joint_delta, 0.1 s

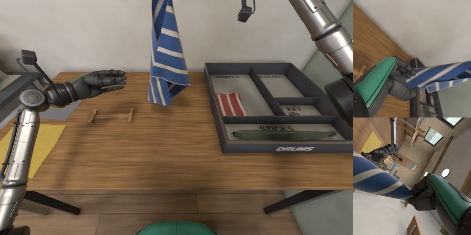R joints 87 26 -49 71 129 -65 -132, 585 28 500, 60 78 -18, -79 61 0, 0, tips 14 45 124, 23 52 126, 3 48 125, -13 47 122, -28 49 110. L joints 13 27 9 111 83 -57 57, 528 184 279, 14 -99 0, -96 -14 26, 30, tips 15 -24 124, 21 -69 126, 4 -70 125, -12 -70 121, -28 -72 109. Torso joints 281. Base. Head 0 43. Camera 120 0 534, 67 0 -74, 0 -100 0

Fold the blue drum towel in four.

R500500500501500500500500t504519492i497485494m502493497r500500500l500501500 L500500500500500500500499t500500501i500500500m500500500r500500500l500500500 B500500500
